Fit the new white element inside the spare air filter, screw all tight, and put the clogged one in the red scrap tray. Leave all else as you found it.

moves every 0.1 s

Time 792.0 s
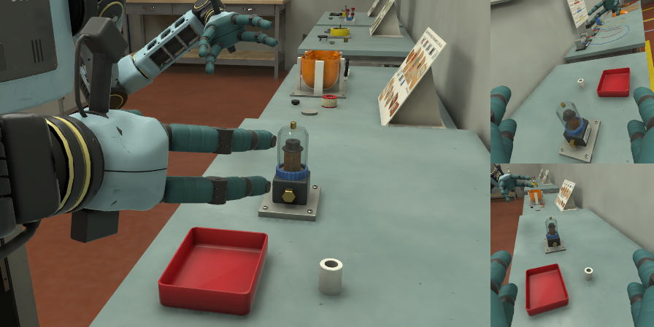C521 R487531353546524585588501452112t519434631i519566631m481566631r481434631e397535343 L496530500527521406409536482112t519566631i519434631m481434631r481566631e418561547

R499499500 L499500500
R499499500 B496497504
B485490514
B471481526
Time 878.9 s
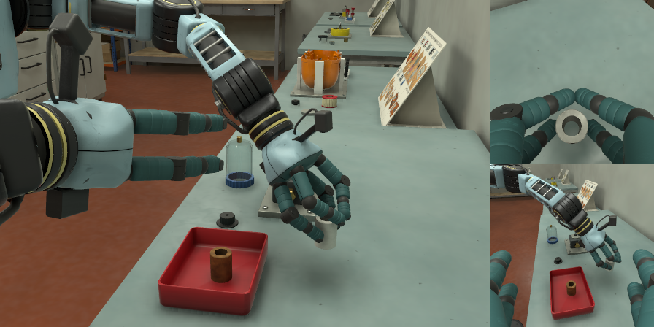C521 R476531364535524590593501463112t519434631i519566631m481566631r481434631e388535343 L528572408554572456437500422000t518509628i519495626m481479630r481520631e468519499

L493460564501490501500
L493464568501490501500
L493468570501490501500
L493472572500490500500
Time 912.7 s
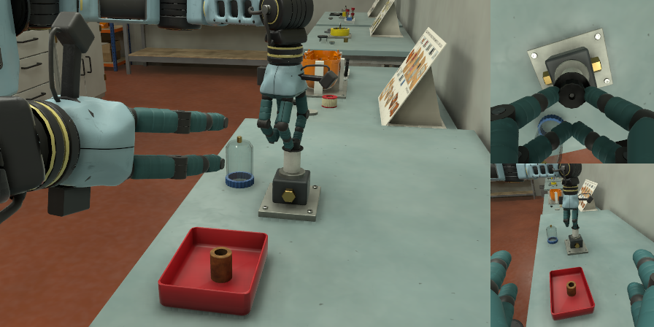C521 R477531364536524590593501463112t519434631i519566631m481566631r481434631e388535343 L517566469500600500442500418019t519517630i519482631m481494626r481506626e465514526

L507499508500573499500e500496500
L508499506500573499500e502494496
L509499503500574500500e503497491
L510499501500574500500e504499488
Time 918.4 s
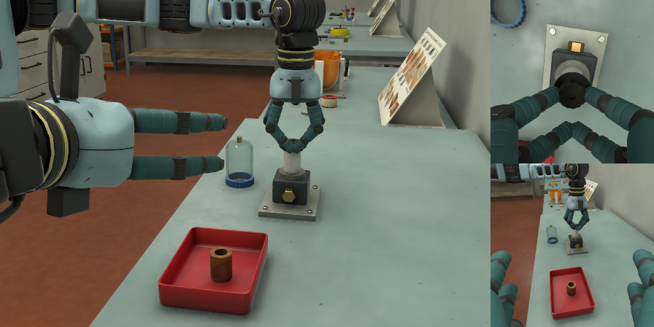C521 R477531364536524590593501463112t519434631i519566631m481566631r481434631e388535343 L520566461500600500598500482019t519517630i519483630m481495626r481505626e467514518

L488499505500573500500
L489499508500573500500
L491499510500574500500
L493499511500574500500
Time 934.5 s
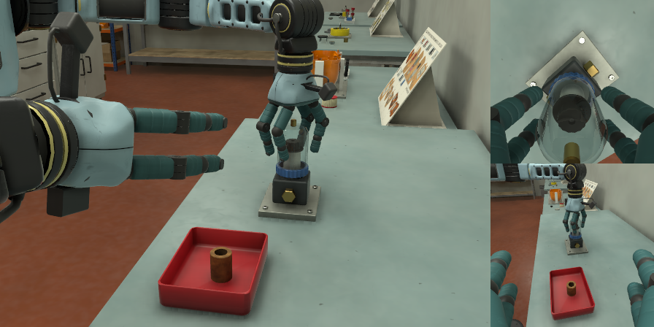C521 R476531364536524590593501463112t519434631i519566631m481566631r481434631e388535343 L520569466500600500426500433054t519535631i519464632m481464631r481535631e467513522

L499499500500429500500e500498498
L499499501500429500500
L499499501500429499500
L498499501500429500500
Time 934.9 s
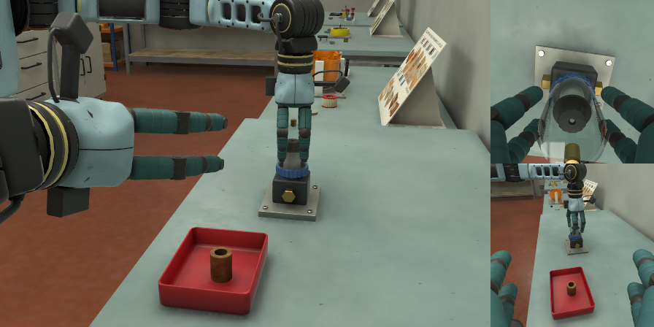C521 R476531364536524590593501463112t519434631i519566631m481566631r481434631e388535343 L520569466500600500503500400054t519535631i519464632m481464631r481535631e467513522

L498499500500429500500
L499499500500429500500
L499500500500429500500
L499500501500429500500
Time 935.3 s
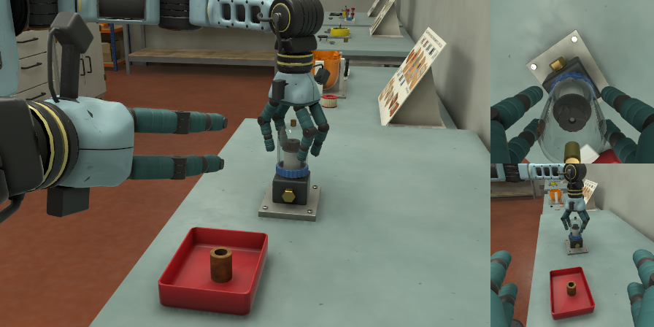C521 R477531364536524590593501463112t519434631i519566631m481566631r481434631e388535343 L520569466500600500577500436054t519535631i519464632m481464631r481535631e467513522

L499500501500429500500
L499499501500429500500
L499499500500429500500
L499499500499430500500
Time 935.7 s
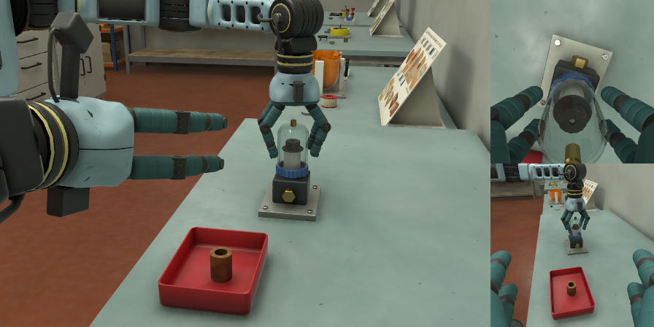C521 R476531364536524590593501463112t519434631i519566631m481566631r481434631e388535343 L520569466500600500600500506054t519535631i519464632m481464631r481535631e467514522

L498500500499430500500
L498500501500433500500e501499497
L499500501500453500500
L499499501500475500500
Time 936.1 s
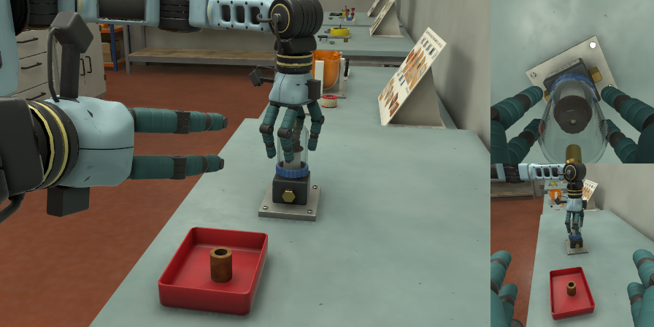C521 R476531364536524590593501463112t519434631i519566631m481566631r481434631e388535343 L520569466500600500559500581054t519535631i519464632m481464631r481535631e467514522

hold
hold
hold
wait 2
L499498500500501500500t500488500i500512500m500512500r500488500
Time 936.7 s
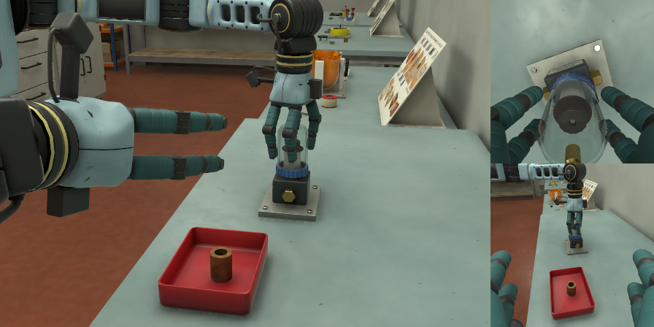C521 R477531364536524590593501463112t519434631i519566631m481566631r481434631e388535343 L520569466500600500553500585054t519535631i519464632m481464631r481535631e467514522

L500498500
L500498500500501500500t500488500i500513500m500512500r500488500
L499499500500505500500t500497499i500505499m500504499r500495499
L499499500500524500500t500494498i500511497m500510497r500489497
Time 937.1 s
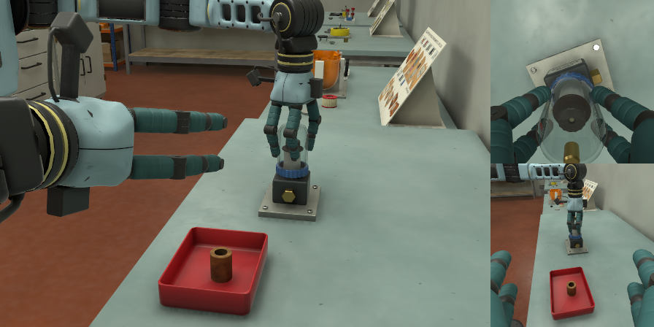C521 R476531364536524590593501463112t519434631i519566631m481566631r481434631e388535343 L520568466500600500554500584038t519526632i519472632m481473632r481528632e467514522

L499499500500546500500t499489496i500518494m500517494r500483494
L499499500500562500500m500517494r500482494
L499498500500569500500i500518494
L499498500500571500500m500516495
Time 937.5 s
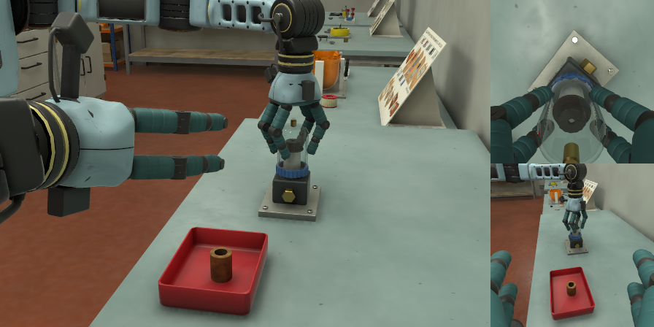C521 R477531364536524590593501463112t519434631i519566631m481566631r481434631e388535343 L521569466500600500594500535035t519525631i519473631m481474631r481526631e467514521

L498498500500571500500r500484495
L498498500500571499500
L498498500500571499500
L498498500500571500500
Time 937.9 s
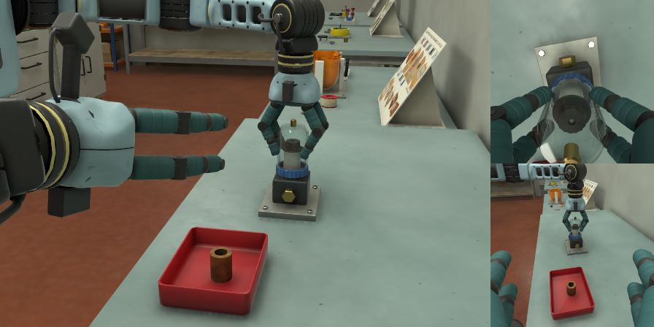C521 R477531364536524590593501463112t519434631i519566631m481566631r481434631e388535343 L521569466500600500588500452035t519525631i519473631m481474631r481526631e467513522

L499498500500571500500
L499498500500571500500
L499498500500571500500
L499498501500571500500
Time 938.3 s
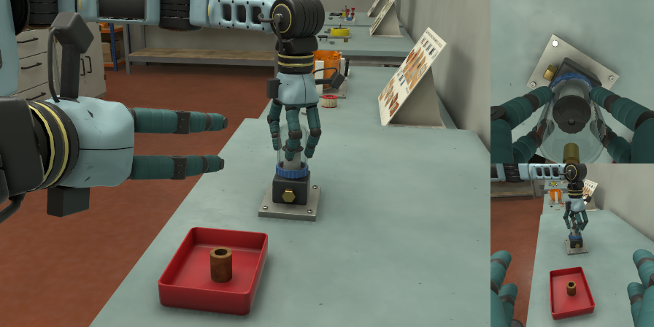C521 R477531364536524590593501463112t519434631i519566631m481566631r481434631e388535343 L521569466500600500522500402035t519525631i519473631m481474631r481526631e467513521

L499498501500571500500
L499498501499571500500
L499498501500571500500
L499498501500571500500
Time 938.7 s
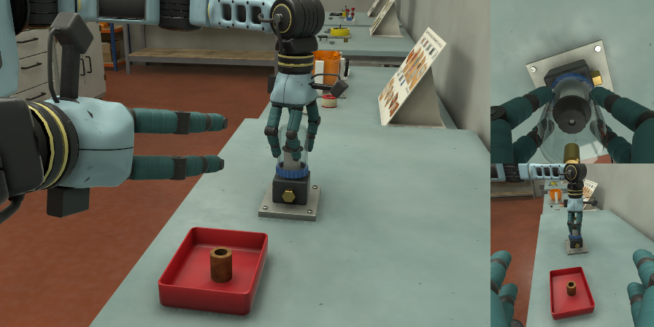C521 R477531364536524590593501463112t519434631i519566631m481566631r481434631e388535343 L520569466500600500449500414035t519525631i519474631m481474631r481526631e467513521

L499498500500571500500
L499498500500571500500
L499498501500571500500
L499498501500572500500
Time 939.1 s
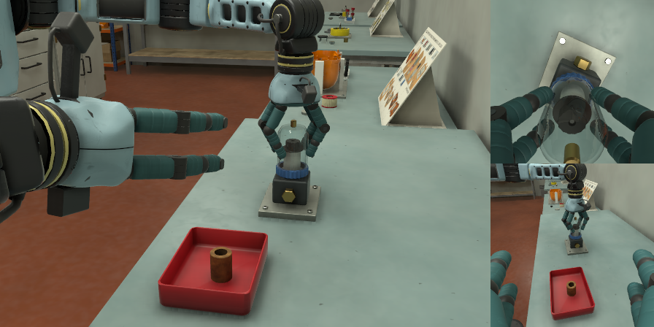C521 R477531364536524590593501463112t519434631i519566631m481566631r481434631e388535343 L520569466500600500400500492035t519525631i519474631m481474631r481526631e467513521

L499498501500568500500
L499498500500548500500
hold
hold
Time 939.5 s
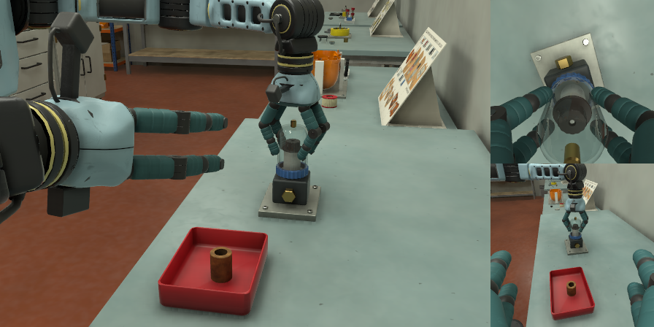C521 R477531364536524590593501463112t519434631i519566631m481566631r481434631e388535343 L520569466500600500415500552035t519525631i519474631m481474631r481526631e467513521

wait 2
Lt500492498i500513497m500512497r500487497
L499498501500499500500t500497499i500504499m500504499r500496499
Lt500501500i500499500m500499500r500501500
L499498500500495500500t500503500i500497500m500497500r500503500
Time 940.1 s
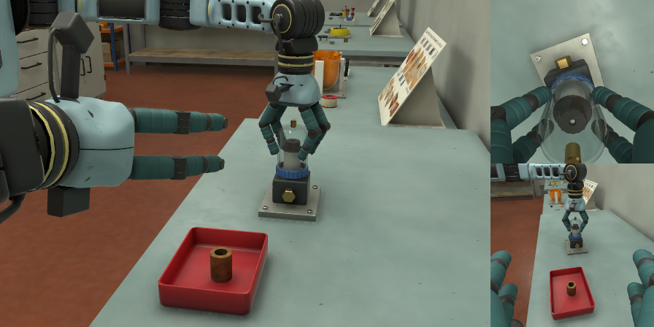C521 R477531364536524590593501463112t519434631i519566631m481566631r481434631e388535343 L520569466500600500415500553038t519527631i519472631m481473631r481528631e467513521

L499498500500476500500t500505500i500495500m500495500r500505500e500497498
L499498500500454500500t499509500i500492500m500491500r500508500
L498499501500438500500m500493500r500507500
L498499501500431500500t500504500i500496500r500504500
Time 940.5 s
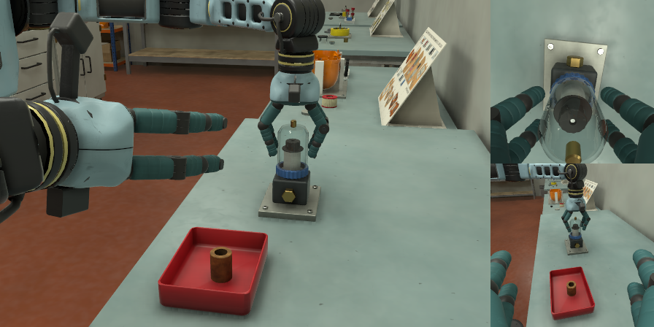C521 R476531364536524590593501463112t519434631i519566631m481566631r481434631e388535343 L520568466500600500400500502053t518535631i519466631m481466631r481535631e467512521

L499500501500430500500t500501500r500501500
L499500501500429500500
L499500500500430500500
L498499500500429499500
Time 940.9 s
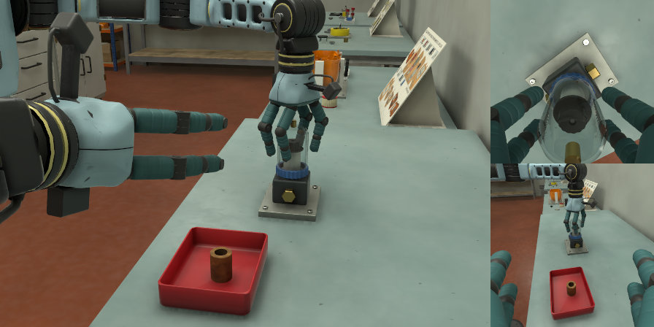C521 R477531364536524590593501463112t519434631i519566631m481566631r481434631e388535343 L521569466499600500433499426054t519535631i519465631m481465631r481536631e467513521

L498499500500429499500
L499499501500429500500
L499500501500430500500
L499500501500430500500e501498497
